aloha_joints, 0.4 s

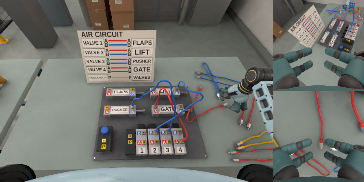R joints 8 44 2 87 43 -97 -20, 428 -469 886, 0 -1 -100, 96 27 -1, 26, tips 19 -21 109, 19 21 109, -19 21 109, -19 -21 109. L joints 60 120 -52 114 149 -67 19, 381 381 1241, 45 -60 -66, -86 -50 -13, 26, tips 19 21 109, 19 -21 109, -19 -21 109, -19 21 109. Torso joints 793. Base. Head 0 57. Camera 122 0 1480, 54 0 -84, 0 -100 0
[1.043, 2.092, -0.900, 1.990, 2.597, -1.161, 0.339, 0.23, 0.019, 0.021, 0.109, 0.019, -0.021, 0.109, -0.019, -0.021, 0.109, -0.019, 0.021, 0.109, 0.138, 0.766, 0.035, 1.512, 0.744, -1.691, -0.344, 0.24, 0.019, -0.021, 0.109, 0.019, 0.021, 0.109, -0.019, 0.021, 0.109, -0.019, -0.021, 0.109, 0.793, 0.000, 0.000, 0.000, 0.000, 0.997]

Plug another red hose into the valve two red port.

[1.042, 2.091, -0.900, 1.989, 2.597, -1.161, 0.339, 0.23, 0.019, 0.021, 0.109, 0.019, -0.022, 0.109, -0.019, -0.022, 0.109, -0.019, 0.022, 0.109, 0.149, 0.752, 0.018, 1.478, 0.733, -1.666, -0.351, 0.24, 0.019, -0.022, 0.109, 0.019, 0.022, 0.108, -0.019, 0.021, 0.109, -0.019, -0.021, 0.109, 0.793, 0.000, 0.000, 0.000, -0.002, 0.996]
